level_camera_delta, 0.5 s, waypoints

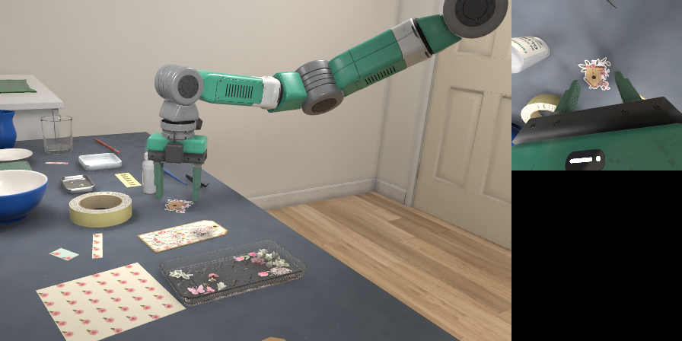R -141 350 928, 0 100 -1, 100 0 -5, 63. Base. Camera 378, 2 30 95, 100 -6 0

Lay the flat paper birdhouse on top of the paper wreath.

R500518501500504500500 B500500500
